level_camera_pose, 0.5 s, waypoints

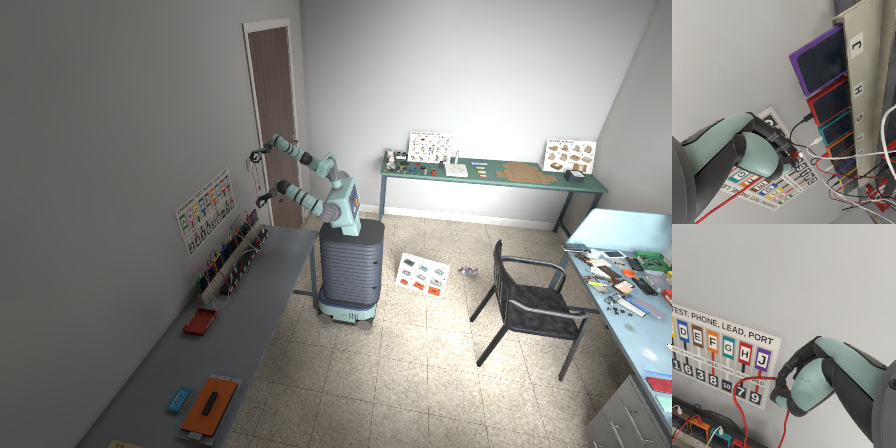R -528 832 1949, -32 80 -50, -94 -21 27, 0, tips 15 32 91, 16 43 92, 6 37 56. L -527 1135 1930, -21 31 -93, 98 0 -22, 1, tips 13 -31 104, 19 -44 105, 4 -45 105. Base. Camera 2147, -1 55 83, 100 1 0
R368708737468580450406479527000t500500500i500500500m500500500 L368784732479531407598500478001t500500500i500500500m500500500 B500500500

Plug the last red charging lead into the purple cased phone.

Rt500503498i501496497 L368784732479531407598500478000t502483493i498511496m500506497 B499468522
